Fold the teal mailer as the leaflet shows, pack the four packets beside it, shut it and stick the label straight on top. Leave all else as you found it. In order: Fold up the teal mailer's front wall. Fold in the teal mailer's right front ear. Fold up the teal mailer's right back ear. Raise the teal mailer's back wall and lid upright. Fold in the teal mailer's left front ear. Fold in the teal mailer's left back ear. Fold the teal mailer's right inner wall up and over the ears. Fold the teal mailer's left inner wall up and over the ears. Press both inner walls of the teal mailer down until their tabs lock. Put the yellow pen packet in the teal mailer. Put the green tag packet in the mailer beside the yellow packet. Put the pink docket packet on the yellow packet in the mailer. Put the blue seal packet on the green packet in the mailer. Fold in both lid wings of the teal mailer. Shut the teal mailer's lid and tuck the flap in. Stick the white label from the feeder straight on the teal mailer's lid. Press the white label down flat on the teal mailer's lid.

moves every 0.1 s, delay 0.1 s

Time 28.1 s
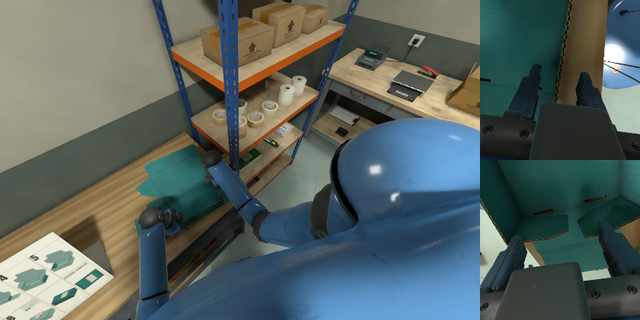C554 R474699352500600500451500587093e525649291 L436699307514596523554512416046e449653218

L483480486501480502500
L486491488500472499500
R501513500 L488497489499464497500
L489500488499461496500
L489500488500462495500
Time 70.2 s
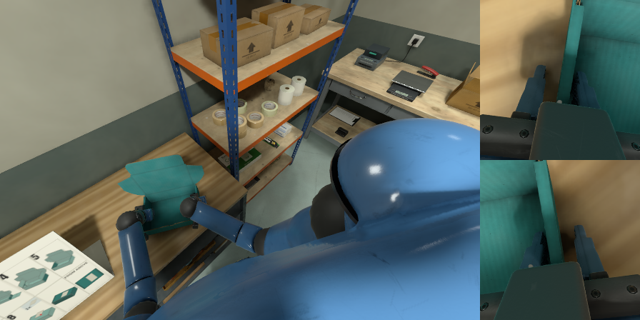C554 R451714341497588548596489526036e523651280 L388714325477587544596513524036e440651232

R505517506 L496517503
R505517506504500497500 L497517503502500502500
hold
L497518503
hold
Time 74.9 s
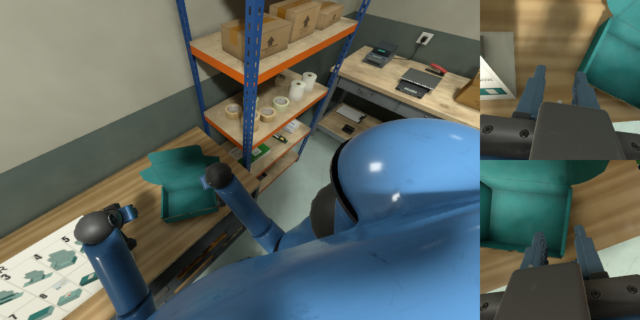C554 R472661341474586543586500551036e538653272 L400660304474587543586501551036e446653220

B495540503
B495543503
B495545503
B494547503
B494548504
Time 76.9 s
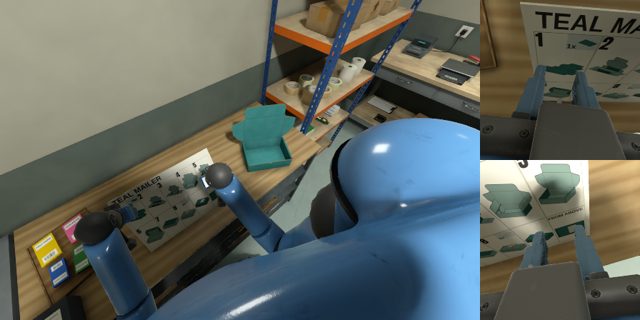C554 R472661341474586543586500551036e539653273 L401660304474587543586501551036e447653220

B493555504
B494554504
B494552504
B494550503
B494549503
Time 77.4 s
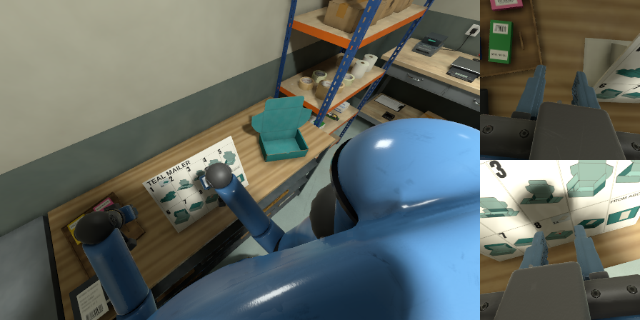C554 R472661341474586543586500551036e539653273 L401660304474587543586501551036e447653220

B494547504
B495545504
B495542503
B495540503
B495538503
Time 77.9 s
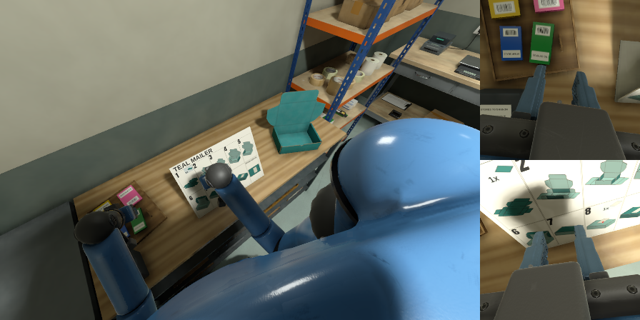C554 R472661341474586543586500551036e539653273 L401660304474587543586501551036e447653220

B496535502
B496532502
B497529502
B497526502
B497522502
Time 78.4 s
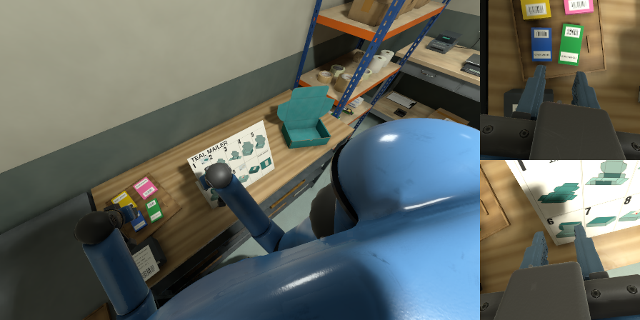C554 R472661341474586543586500551036e539653273 L401660304474587543586501551036e447653220

B498519502
B498517501
B498514501
B499510501
B500506500
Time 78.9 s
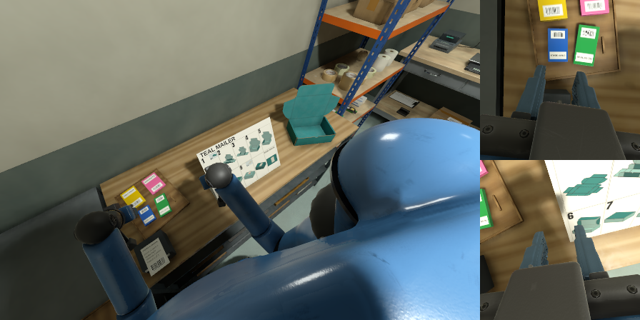C554 R472661341474586543586500551036e539653273 L401660304474587543586501551036e447653220

hold
hold
hold
hold
hold
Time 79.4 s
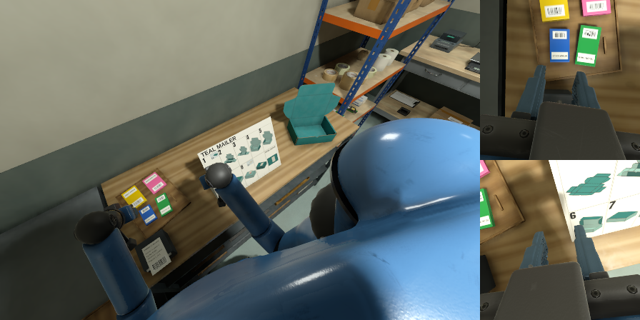C554 R472661341474586543586500551036e538653272 L400660304474587543586501551036e446653219

hold
R499501499 L499501499
R500505500e500505500 L500505500e500505500
R501512501e500513500 L501512501e500513500
R501519501e500519500 L501519501e500519500
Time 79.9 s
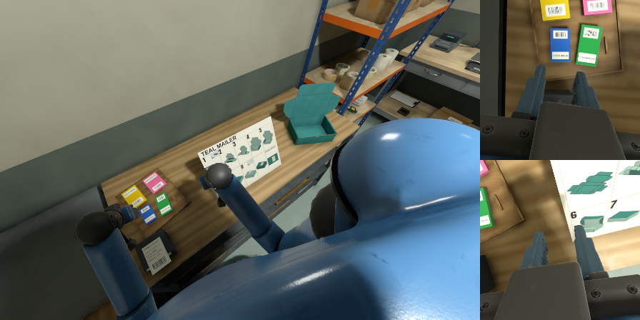C554 R472661341474586543586500551036e539652273 L401660304474587543586501551036e447652220

R500525500e502521498 L500525500e501521498
R500524499e502521498 L500525499e501521498
R500522499e501521499 L500522499e501521499
R500521500e500521500 L500520500e500521500
R500521500e500521500 L500520500e500521500
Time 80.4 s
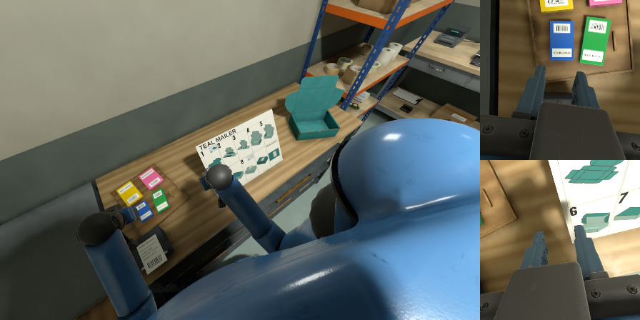C554 R472663341474586543586500551036e539652272 L401662304474587543586501551036e448652219

R500519500e499521501 L500519501e500521501
R500520500e500521500 L500520500e500521500
R500519500e499521501 L500519500e499521501
R500513500e497520503 L500513500e498520504
R500505500 L500505500
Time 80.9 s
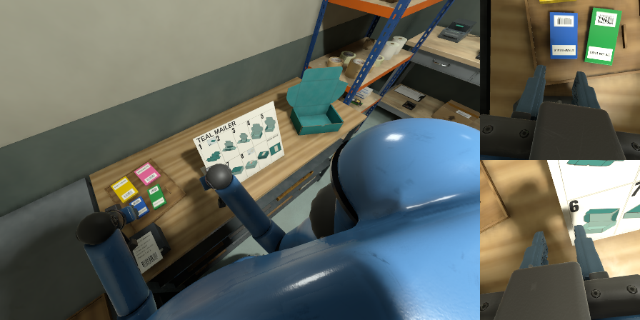C554 R472661341474586543586500551036e539653272 L401660304474587543586501551036e447653220

hold
hold
hold
hold
R485500491499500499500 L485502519497495497540
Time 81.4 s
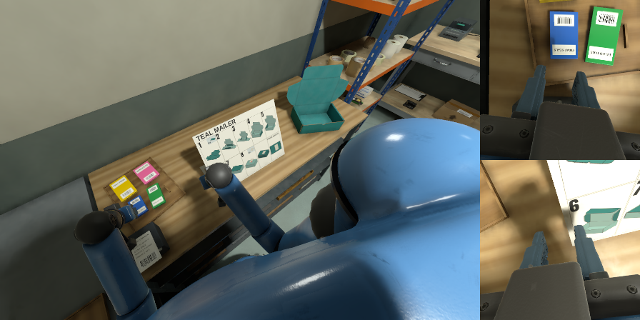C554 R472661341474586543586500551036e538653273 L401660304474587543586501551036e447653220

R470500483497500499500 L471504538494489495540
R463501481496500499500 L463505547492487494540
R464501481496500498500 L464507545492488494540
R469500482497499498500 L470504538494489495540
R475499485497499499500 L477502529495491496540
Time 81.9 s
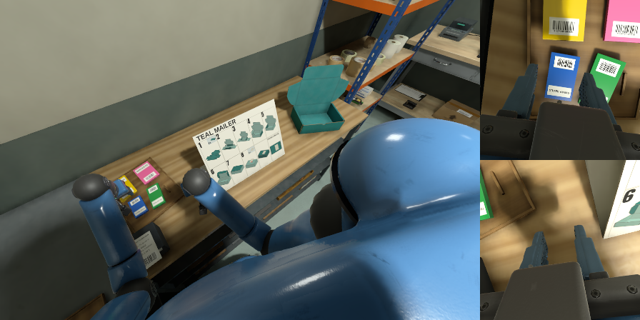C554 R455661331477589538586500552036e528652276 L384663325476594526574500568068e432644247

R483499488 L486500519497494497500
R490499492 L492499512499496499500
L497500506500498500500
R499500499 L499500502
L500500500500500500500
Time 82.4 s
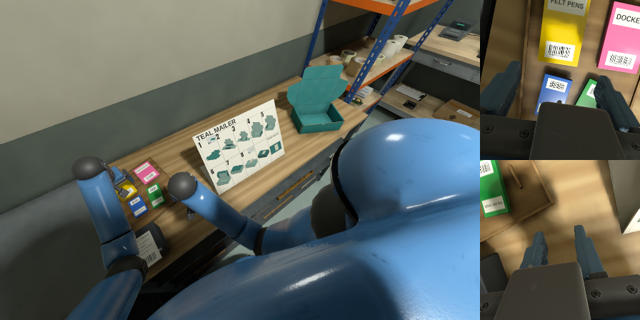C554 R449661328477590537586501552036e524651278 L379663332477595521569501573094e427640256

hold
hold
hold
R501500501
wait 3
L490513509
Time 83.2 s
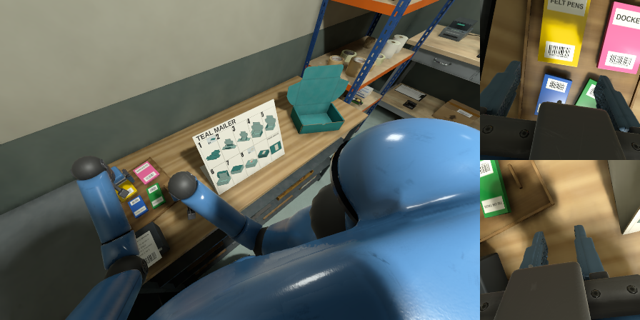C554 R450661328477590537585501552036e524651278 L379663332477595521569501573094e427640256

L480526520
L475530524500499500500
L476530522
L483528516
L491524508
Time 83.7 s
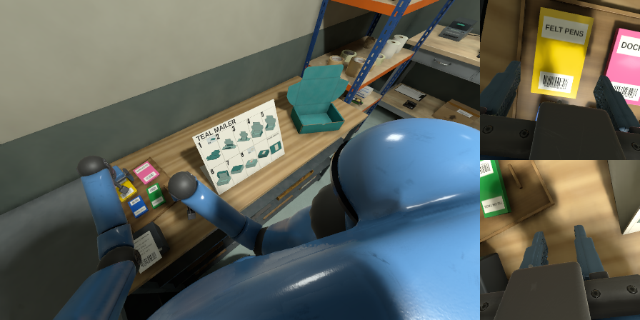C554 R450661328477590537585501552036e524651278 L369677342477595520568501573094e422634262

L497522503
L500520500
L501513500
hold
hold
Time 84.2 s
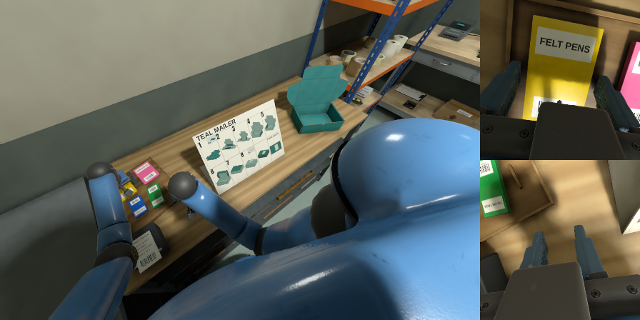C554 R450661328477590537585501552036e524651278 L367687344477595521568501573094e421633263

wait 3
L500499500
hold
hold
R500499500500500500540 L500499500500500500460
R500499500500500500540 L500499500500500500460
R500500500500500500540 L500499500500500500460
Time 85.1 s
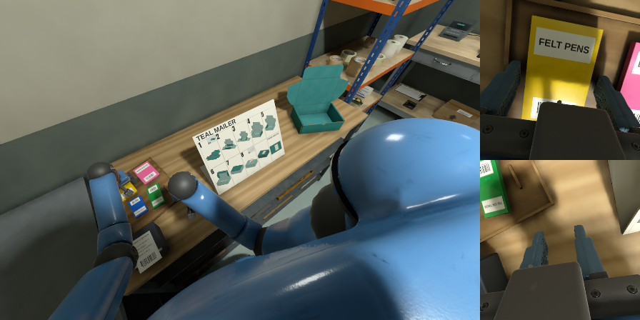C554 R450661328477590537585501552036e524651278 L367687344477595521568501573094e421633263

R500500500500500500540
R501500499500500500540 L501500500500500500460
R501500499500500500528 L501500500500500500460
R500500500 L500500500500500500490
L500500500500500500490
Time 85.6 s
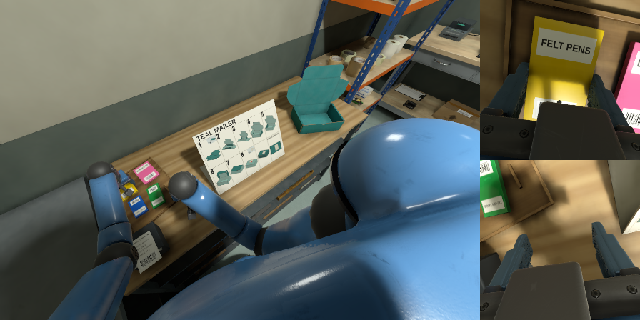C554 R450661328477590537585501552082e524651278 L367687344477595521568501573073e421633263

L500493499500500500490
L500480498
L501467493
L503459485
L506458478
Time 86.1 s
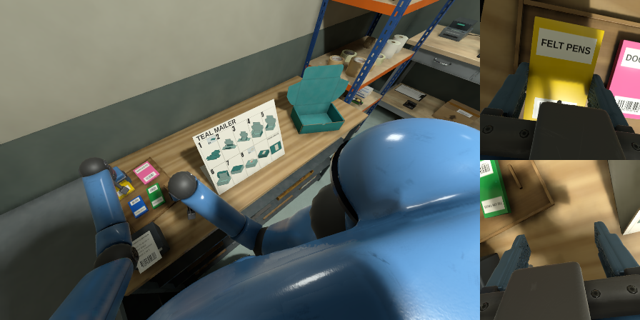C554 R450661328477590537585501552082e524651278 L368674340477595521568501573073e422635261

L507463475
L509473471500501500500
L512482467501503501500
R488500497498500499500 L515491460501506501500
R467501493496500498500 L519497453501507502500
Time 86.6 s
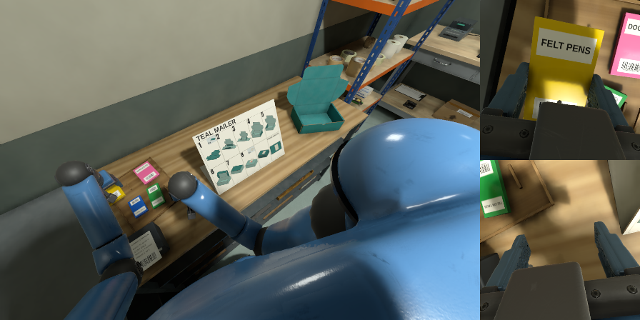C554 R447661328477591535585501552082e522650278 L374661323477594524572500570073e426642250

R451501491494500497500 L522502448502508502500
R446501490494500496500 L521504446502508502500
R449501491494499497500 L521503446502508501500
R456501493495499498500 L523500446502508501500
R467501495496500498500 L524498450502508502500
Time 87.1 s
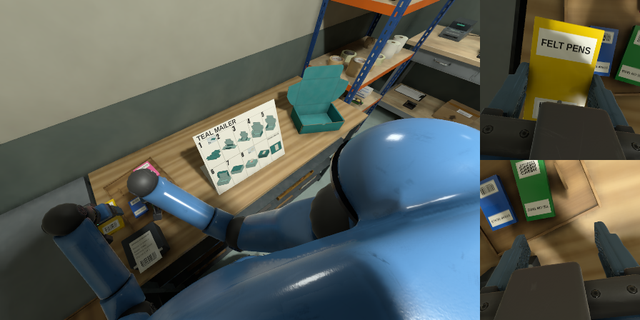C554 R424662324483595526585501552082e503643284 L385661298477592531581500559073e438651230

R479500496497500499500 L521499456502507502500
R489500498 L515500466501505502500
R496500499 L510500477501503501500
L505500488
L502500495
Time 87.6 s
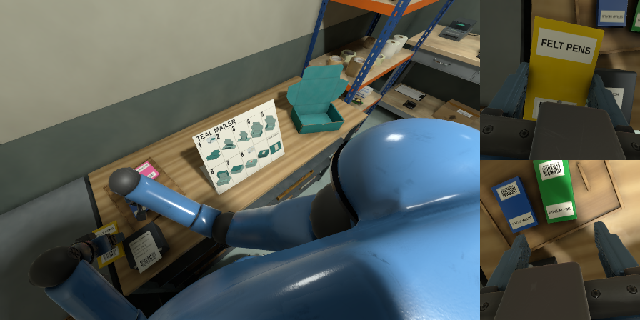C554 R415662322484596523585501552082e494637285 L393661279478591536586501551073e452653212

L500500499
hold
hold
R494514512500499499490
R488528524
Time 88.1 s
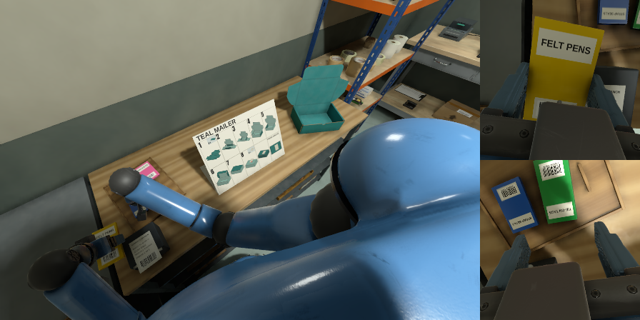C554 R414665324485596523585501553082e493637286 L393661279478591536586501551073e452653211

R485533529499499499500
R485532528499499499500 L500500501
R490529519
R495526509500500500500
R498521503
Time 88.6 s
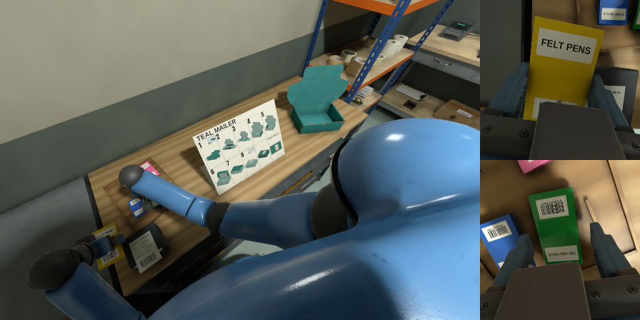C554 R408681335487597522584500554072e489632291 L393661278478591536586501551073e453653211

R500517500
R501510500
R500504500
hold
hold
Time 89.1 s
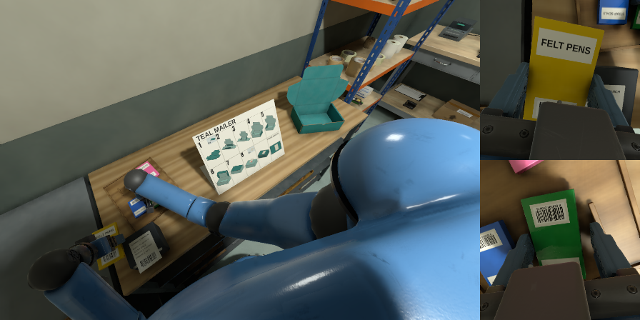C554 R408687336486597522585500553072e489632292 L393661279478591536586501551073e453653211

R501499500500500500460
R501499500500500500460
R500499500500500500460
hold
R500500500
R500500499500500500460
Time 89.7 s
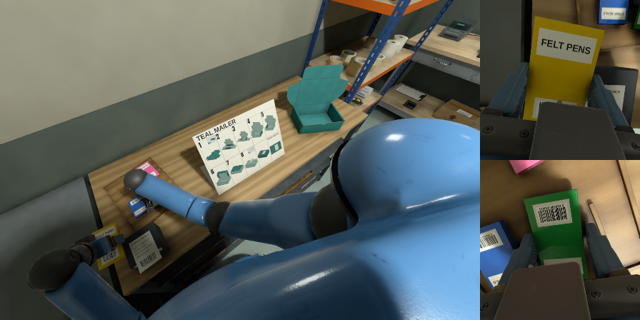C554 R408687336486597522585500553058e489632292 L393661279478591536586501551073e453653211

R500500499500500500490
R500500500500500500490
R501498500500500500490
R501487499
R501474496
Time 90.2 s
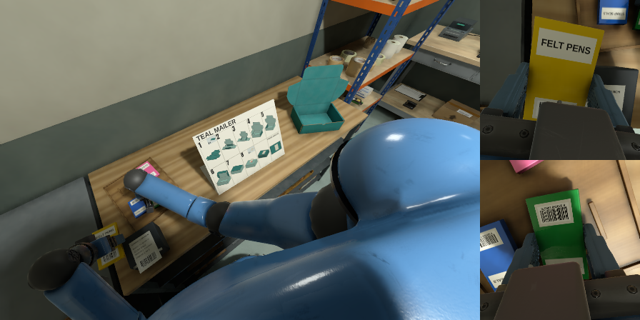C554 R408684335486597522585500553057e489633291 L393661279478591536586501551073e453653211

R505463490
R510458486
R514461487
R517469489
R523478491501500500500
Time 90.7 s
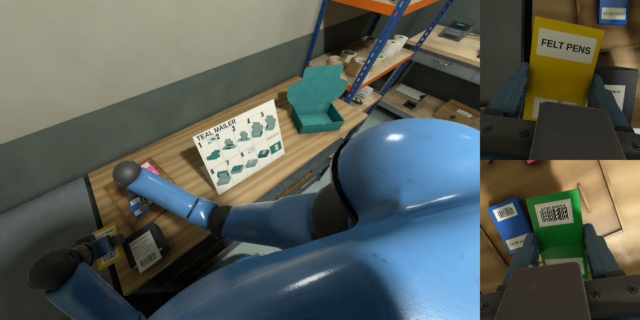C554 R414665330486597522584500554057e492635289 L393661279478591536586501551073e453653211

R530485494503500501500
R542493496504501502500
R553498497504501502500
R558501498505501502500
R558502499505501503500
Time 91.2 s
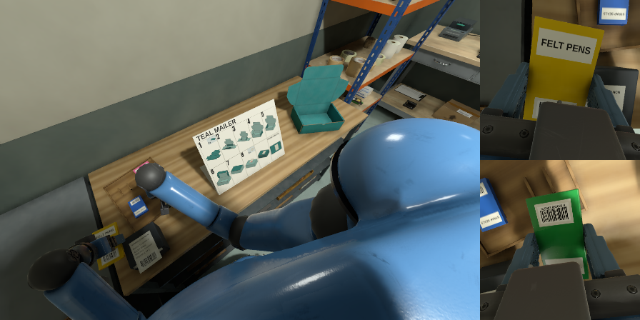C554 R434660327482594528585500553057e505644285 L393661279478591536586500551073e453653211

R559503499505501503500
R559503499505501502500
R559503499505501502500
R557502498505501502500
R549501498505500502500
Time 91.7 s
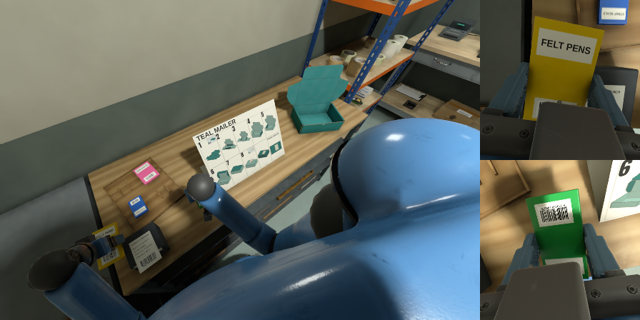C554 R466662327477590537585500552057e534653274 L393661279478591536586500551073e453653211

R539501498504500502500
R526500498
R515499499501501500500
R506500500501501500500
hold
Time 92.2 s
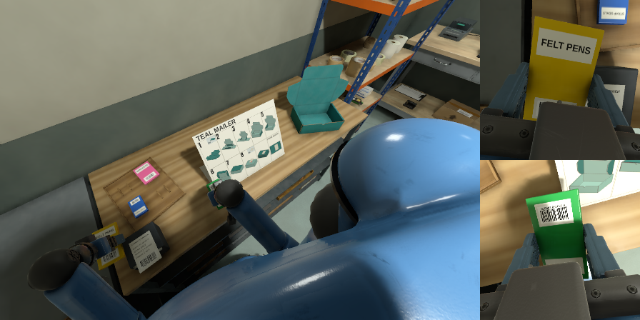C554 R482662326475588541586500551057e551653263 L393661279478591536586501551073e453653211

hold
hold
hold
B499496500
B498488499
B496480498
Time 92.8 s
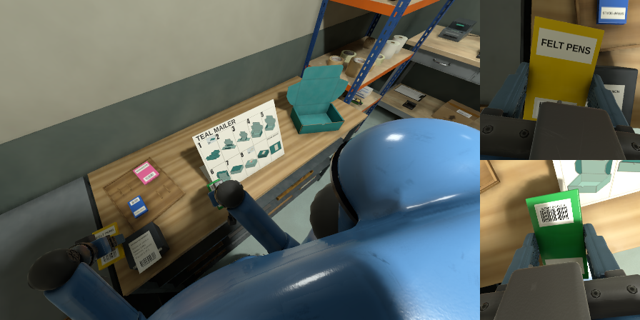C554 R482662326476588542586499551057e553653263 L394661279478591536586500551073e454653212

B494473497
B492466497
B491460496
B490456496
B489453496
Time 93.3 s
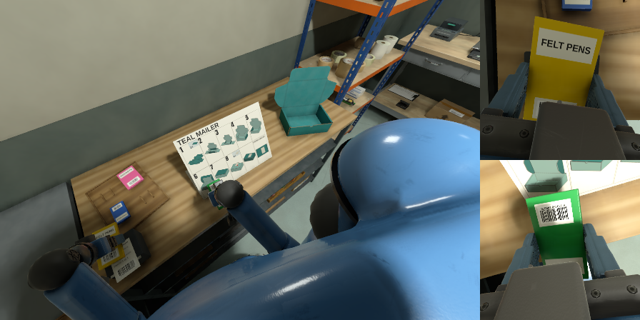C554 R482662326475588542586500551057e552653263 L393661279478591536586501551073e453653211

B489450495
B488449495
B488449495
B489451495
B490454496
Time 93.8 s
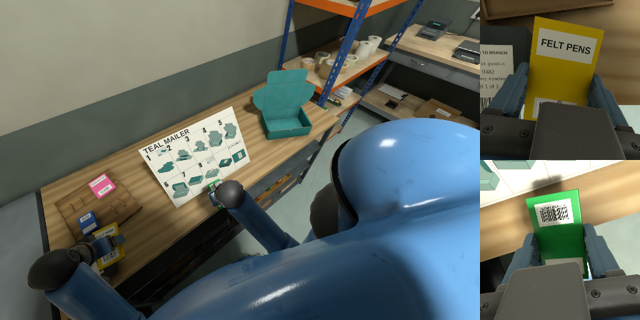C554 R481662326475587542586500551057e551653263 L393661279478591536586501551073e452653211

B491459496
B492464496
B493470497
B495477498
B497485499
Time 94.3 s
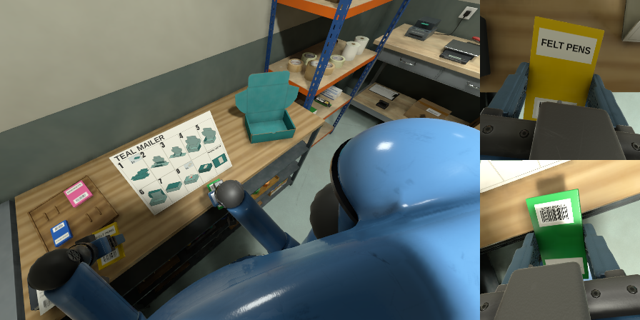C554 R481662326475588541586500551057e550653262 L393661278478591536586501551073e451653210

B498492499
B500495499
B502490498
B504481497
B505470496
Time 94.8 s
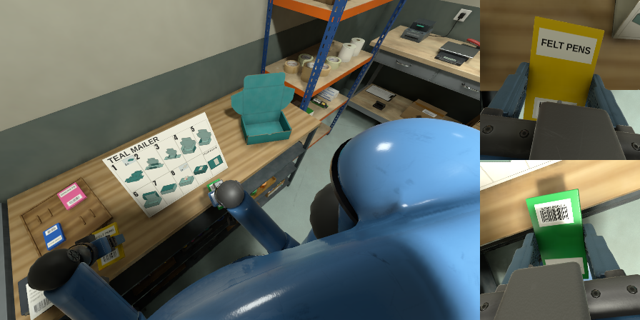C554 R482662327476587542586499551057e554653264 L394661279479591536586500551073e455653213

B507462494
B508454493
B509448492
B509443491
B510440490
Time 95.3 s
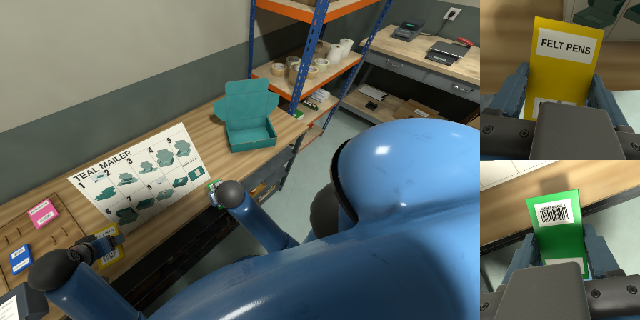C554 R482662326475588542586500551057e552653263 L393661279478591536586501551073e453653211

B511437490
B511435490
B511436490
B511437490
B510440491
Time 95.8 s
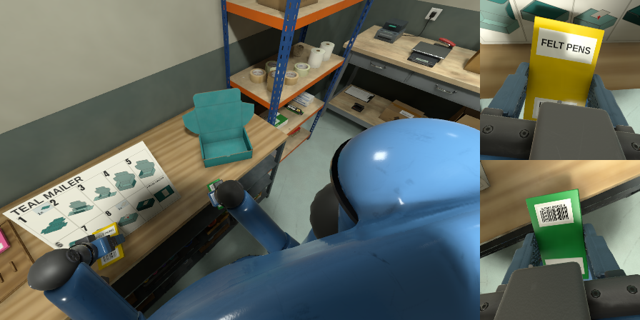C554 R481662326475588541586500551057e551653262 L393661278478591536586501551073e452653211

B509445492
B508451492
B507458493
B506466494
B505475496
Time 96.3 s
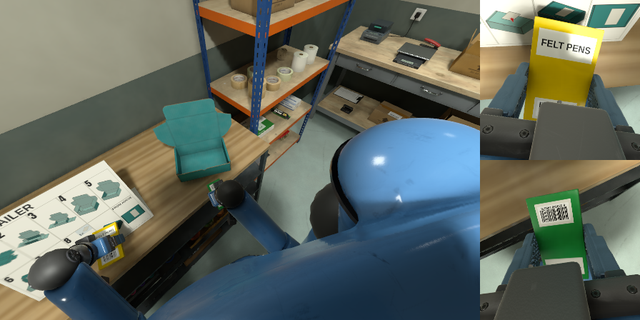C554 R481662326475588541586500551057e551653262 L393661278478591536586501551073e452653211

R498499498 B503484498
hold
hold
hold
hold
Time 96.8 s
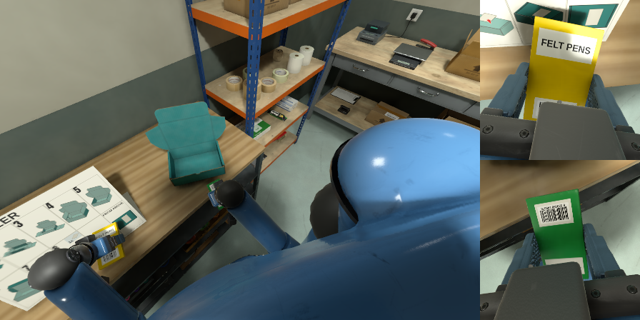C554 R482662326475588542586500551057e552653263 L393661279478591536586501551073e453653211

hold
hold
L515500525499502500500
L529500548498504499500
L534501556498505499500
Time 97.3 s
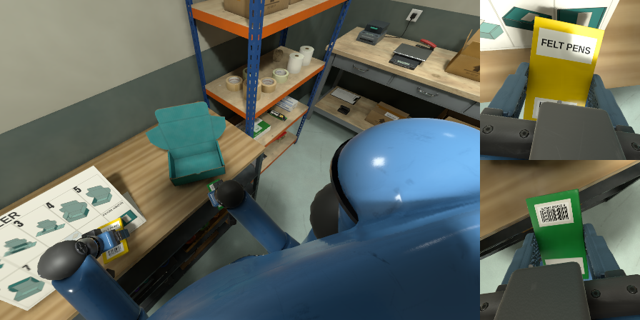C554 R481662326475587542586500551057e551653263 L399661289479591535587501549073e449653215

L534501556499505499500
L534500557499505499500
L534499557498506498500
L534499556498506498500
L534499556499505499500
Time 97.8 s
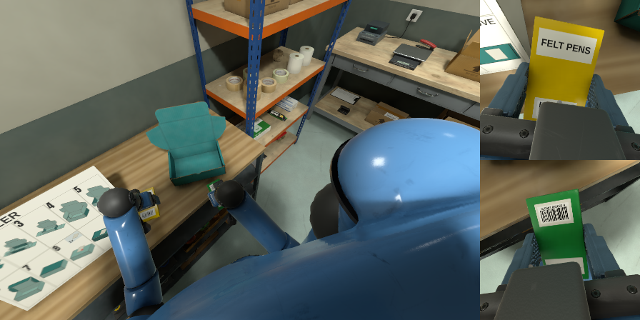C554 R482662326475588542586500551057e552653263 L417661320484593533592502540073e444650236

L533500557499505499500
L530501558499505499500
L525502556499504499500
L521503554499504499500
L516504554499504499500
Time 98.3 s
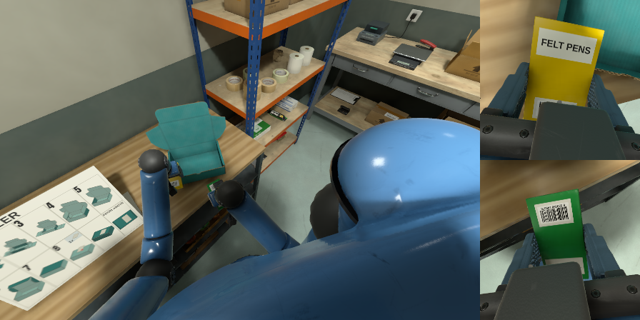C554 R482662326475588542586500551057e552653263 L432663350488594531595502533073e446641260

L513505554499504499500
L511506552500503499500
L509508548500503499500
L505512533
L502517517
